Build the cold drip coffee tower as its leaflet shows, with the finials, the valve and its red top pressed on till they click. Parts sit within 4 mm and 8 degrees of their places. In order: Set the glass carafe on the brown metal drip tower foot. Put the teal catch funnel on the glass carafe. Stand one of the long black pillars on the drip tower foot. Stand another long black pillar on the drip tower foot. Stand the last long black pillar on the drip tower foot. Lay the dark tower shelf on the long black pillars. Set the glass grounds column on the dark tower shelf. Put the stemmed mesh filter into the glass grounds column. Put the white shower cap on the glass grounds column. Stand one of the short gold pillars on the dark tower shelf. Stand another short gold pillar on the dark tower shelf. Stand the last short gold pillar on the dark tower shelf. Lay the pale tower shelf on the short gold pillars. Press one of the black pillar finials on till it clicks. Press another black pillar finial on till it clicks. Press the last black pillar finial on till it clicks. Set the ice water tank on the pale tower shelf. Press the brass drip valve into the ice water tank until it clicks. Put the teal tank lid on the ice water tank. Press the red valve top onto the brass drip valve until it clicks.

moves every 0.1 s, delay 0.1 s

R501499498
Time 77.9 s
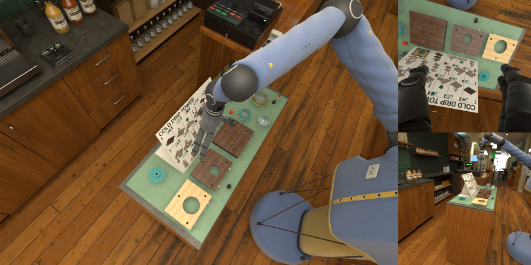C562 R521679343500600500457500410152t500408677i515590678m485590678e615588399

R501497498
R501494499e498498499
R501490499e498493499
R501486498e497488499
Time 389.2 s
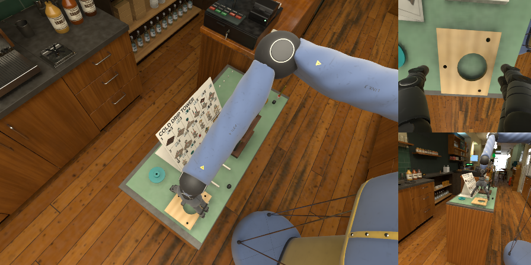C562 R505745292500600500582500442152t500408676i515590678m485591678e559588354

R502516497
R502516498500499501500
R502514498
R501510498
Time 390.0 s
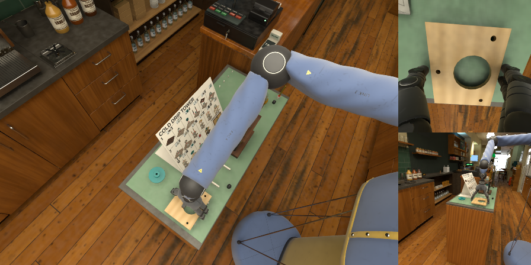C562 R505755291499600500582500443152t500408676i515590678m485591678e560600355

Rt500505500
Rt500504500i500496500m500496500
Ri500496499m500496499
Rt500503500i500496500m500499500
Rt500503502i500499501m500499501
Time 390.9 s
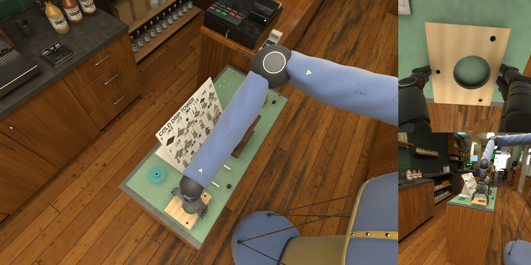C562 R505755291499600500582501443142t500417678i515582679m485582679e560600355

Rm500483503
Ri500482504
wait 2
R500493499
R500485499
R500481499
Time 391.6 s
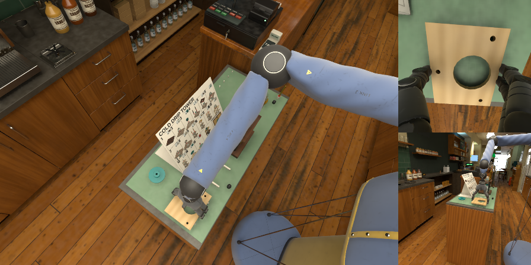C562 R505754290499600500582501443142t500417678i515582679m485582679e560599356

R500482499
R501489499
R501496499
hold
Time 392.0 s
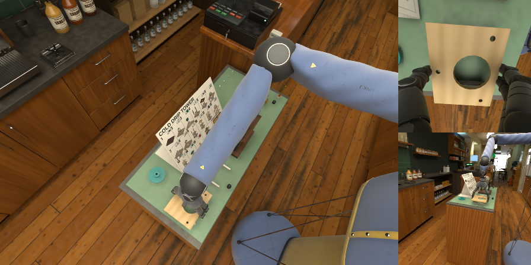C562 R506748291499600500582501443142t500417678i515582679m485582679e560595357

hold
R500488498
R500477498
R500464499
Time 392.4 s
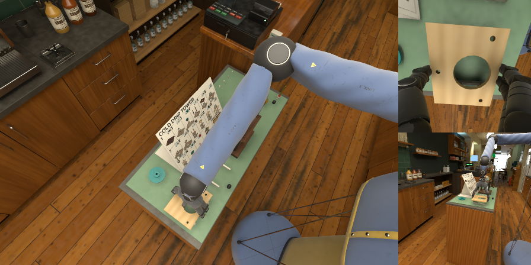C562 R505746290499600500582500443142t500417678i515582679m485582679e560594357

R501456499e503468504
R501450499e504462503
R501448498
R500447499
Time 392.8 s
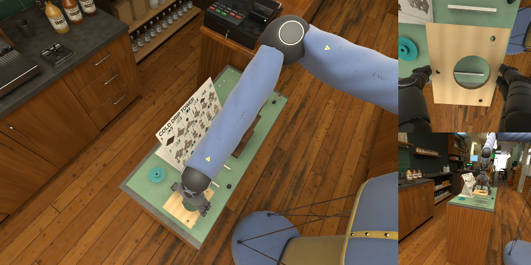C562 R505728290499600500582501443142t500417678i515582679m485582679e562580360

R500448500501500499500
R503448504
R507449508e514465511
R512454516e518466516
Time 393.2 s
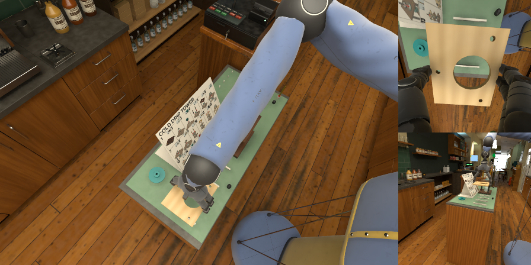C562 R506705291499600500582501443142t500417678i515582679m485582679e567564363

R517458524m500482504e523470524
R521465531e527476529
R524472536e530479532
R526479538e531484532
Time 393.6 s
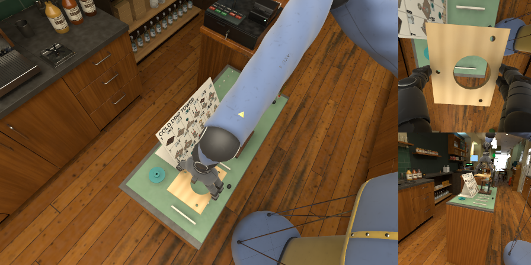C562 R513686302499600501582501443142t500417678i515582679m485582679e578549373

R527481539e533487533
R527482540e535488532
R527482539501500499500e535488530
R527482539e536489528
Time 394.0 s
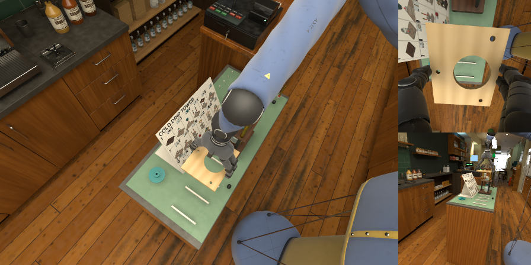C562 R525678319499600500582501443142t500417678i515582679m485582679e593542388

R527482539e539489528
R527482540e540490526
R527482539e541490525
R527482539e542491523
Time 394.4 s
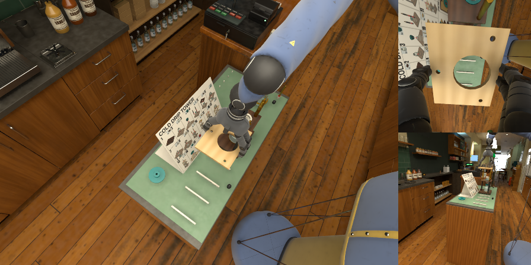C562 R538670337499600501582501443142t500417678i515582679m485582679e612536400

R527482539501501499500e543493522
R527481540e544494521
R527482539e545494519
R527482540e546496518
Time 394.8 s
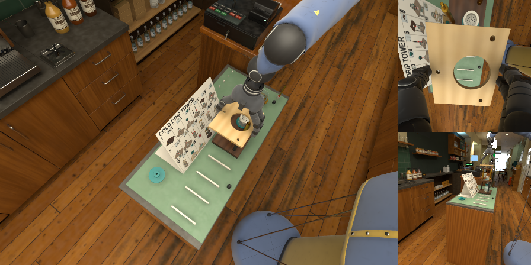C562 R550663356499600501582501442142t500417678i515582679m485582679e632532410

R527484539e544498516
R527493538501500499500e540503515
R525505537e535510515
R518521527e521517514
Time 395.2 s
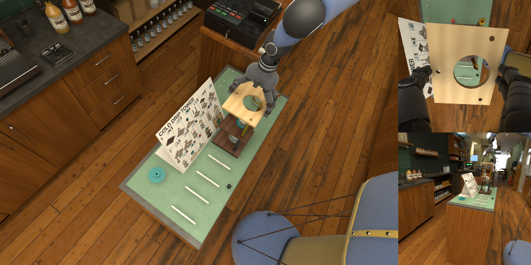C562 R563658374500600501582501443142t500417678i515582679m485582679e653531417

R510531515
R504529505
R500519499
R500508497
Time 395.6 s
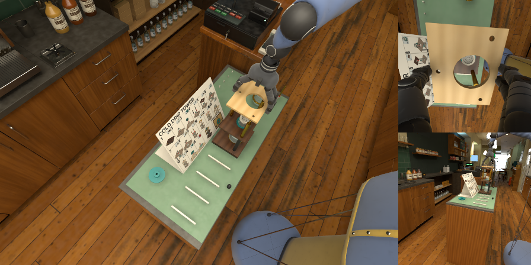C562 R568670383500600501582500442142t500417678i515582679m485582679e657538422

Rt500521503m500481504
R502498498
hold
R500500499
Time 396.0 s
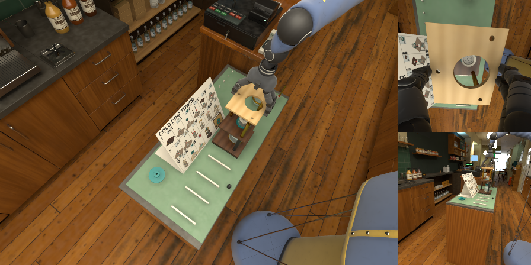C562 R569672382500600502582501442142t500417677i515582679m485582679e657540423

R500503499
R500505499499500499500
R500503499
hold
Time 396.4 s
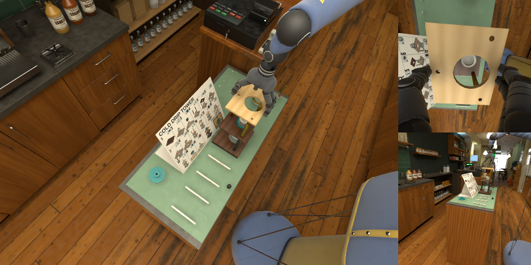C562 R568674383501600501582500442142t500417677i515582679m485581679e656541423

hold
hold
hold
hold
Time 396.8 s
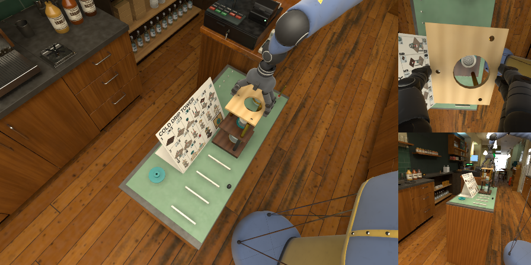C562 R568674383501600501582499442142t500417677i515582679m485581679e656541423

R500498498
R500498497
hold
hold
hold
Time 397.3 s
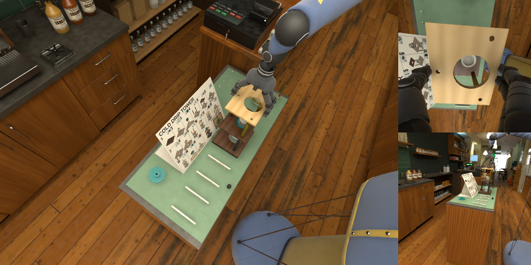C562 R568674382501600501582499442142t500417677i515582679m485581679e656541423

R501501499
R501503499
R500504499
R500504498e502511505
hold
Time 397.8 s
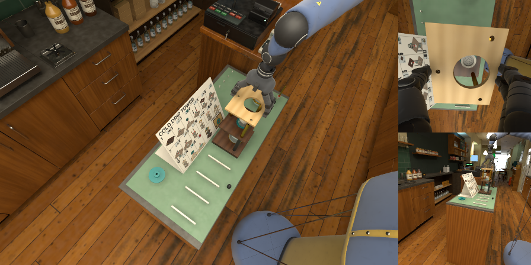C562 R568676383501600501582499442142t500417677i515582679m485581679e655542423

hold
hold
hold
R500502498
R500506499
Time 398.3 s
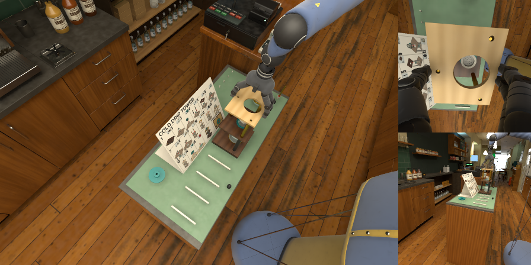C562 R569677382501600501582500442142t500417677i515582679m485581679e656544424

R500507499
R500506498
R501503498
hold
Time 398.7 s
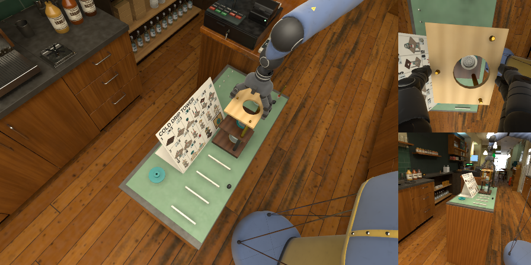C562 R568680383501600501582499442142t500417677i515582679m485581679e654546424

hold
R500500498t500515503i500488502m500486503
Rt500505501i500496501m500495501
Rt500499500i500501500m500501500
Rt500498500i500502500m500502500
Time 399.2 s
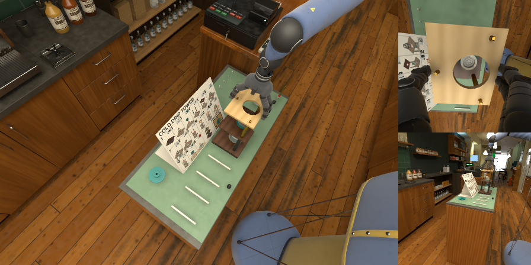C562 R568681382501600500582499442143t500416677i515582679m485581679e654547425

Rt500500501i500501501m500502501
Rt500497501m500504501
Rt500495501i500505500m500505500
Ri500506499m500505499
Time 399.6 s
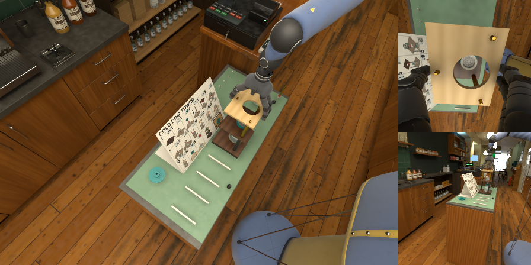C562 R568681383501600501582499442149t500413677i515584679m485585679e654547425

Rt500497499
R500496498
R500488498
R500478497
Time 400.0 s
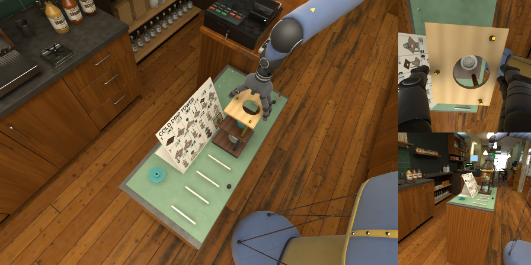C562 R568681382501600501582499442152t500409677i515590678m485590678e654547425

R500466492
R499459485t500504500i500496500m500496500e505478493
R497470475t500505500m500495500e494482491
R494487465499500499500t500509500i500492500m500492500e482492491
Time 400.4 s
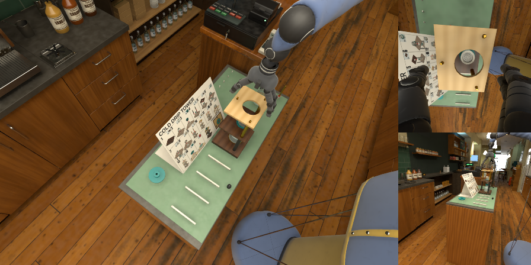C562 R568667380501600501582500442152t500409677i515589678m485589678e657539422

R493505458499500498500t500511500i500489500m500489500e471501492
R492515454499500498500t500510500i500489500m500489500e465508493
R493520452t500508499i500490499m500489499e463511492
R494521451498500499500t500506499i500490499m500490499e463511490
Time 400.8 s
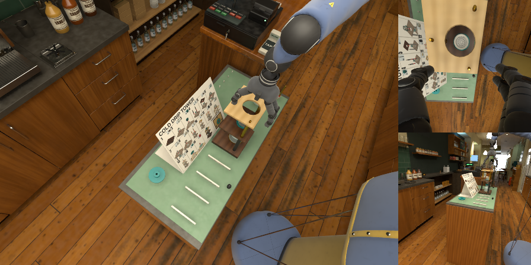C562 R565668362503600500582498442132t500421677i515576679m485576679e644538418

R495521450t500506500i500490500m500489500e462513488
R494521451t500506500i500488500m500488500e461515487
R494521451498499500500t500508500i500488500m500488500e461517485
R494521452498499499500t500509500i500489500m500488500
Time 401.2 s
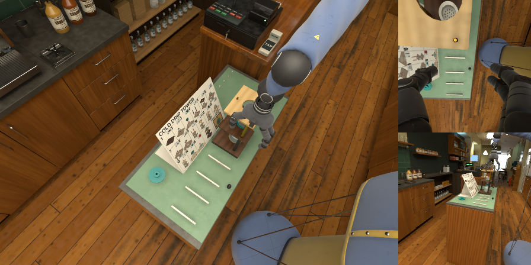C562 R561678341504600499582496442112t500429676i515564678m485563678e624542411

R494525455t500509500i500488500m500488500
R494529458499500500500t500509500i500488497m500488496
R495535464498500500500t500509500i500488493m500488491e467530485
R497541469t500509500i500488487m500487484e470534486
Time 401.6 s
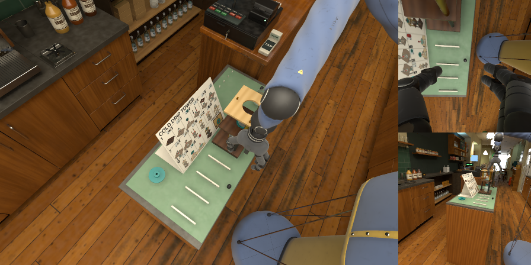C562 R558689322505600497582494443087t500439676i515549678m485548677e605551403

R498545478t500509500i500488485m500488486e476538491
R499548486t500512493i500489489m500489491e481541494
R500550494t500512489i500496495m500497497e486542496
R501551498t500512485i500498498m500497499e491542499
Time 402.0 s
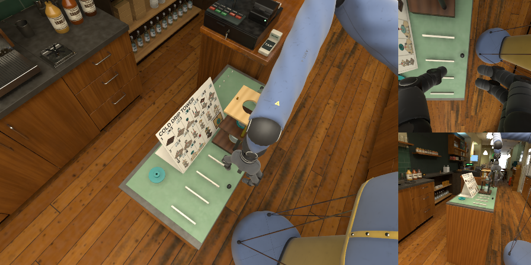C562 R556710312506600496582493443059t500451675i515533662m485532661e592567397

R501552499t500512488i500497500m500498500e493542499
R501551500t500509493i500497500
R500547499t500503501i500498499m500498499
R501543499i500495498m500495498
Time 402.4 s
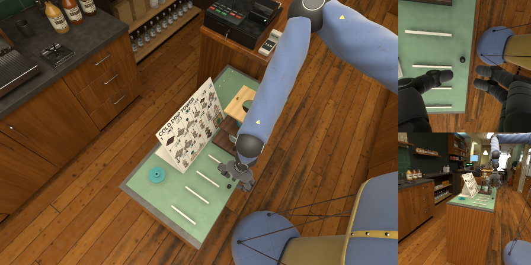C562 R556733311506600496582493443040t500467659i515530661m485529660e588585395

R500533499t500499499i500499500m500499500
R500521500t500501497m500501500e504524503
R501510499t500503497m500502501e505516504
hold
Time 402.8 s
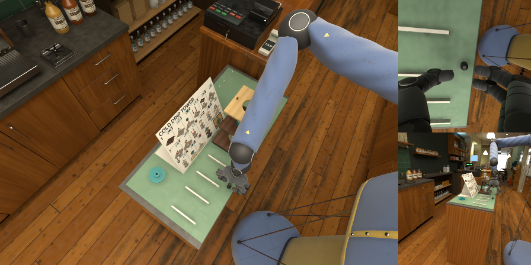C562 R556748312506600496582493443037t500467660i515528660m485527660e587599394

hold
hold
R500506499
R501513499500501499500
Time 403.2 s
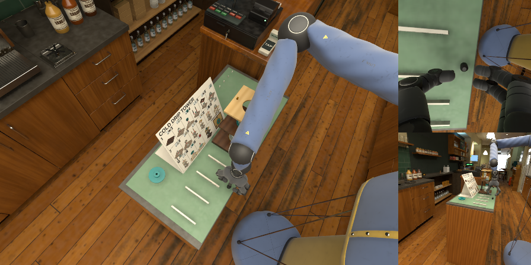C562 R556749312505600496582493443036t500470659i515528660m485528660e587600395

R501516499
R501517499
R501515499
R501512499
